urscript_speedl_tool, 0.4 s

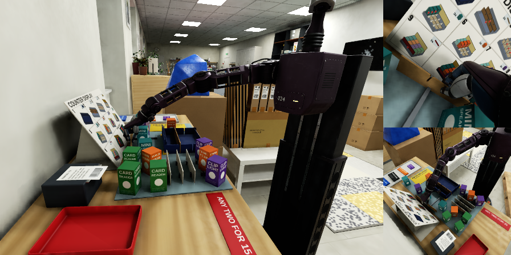R -275 337 813, -7 100 -2, -98 -7 -19, 0, tips 12 33 104, 21 43 106, 5 45 105, -8 33 51, -18 33 45. Base. Camera 386, 1 30 95, 100 -4 0

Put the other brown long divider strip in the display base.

speedl(in_tool([-0.001, 0.001, -0.014, 0.00, 0.00, 0.00]), a=5)
rq_move(255)
set_thumb([0.000, 0.000, 0.000])
set_index([0.000, 0.000, 0.000])
set_middle([0.000, 0.000, 0.000])
set_ring([0.000, 0.000, -0.004])
set_little([-0.001, 0.000, -0.004])
set_base([0.000, 0.000, 0.000])
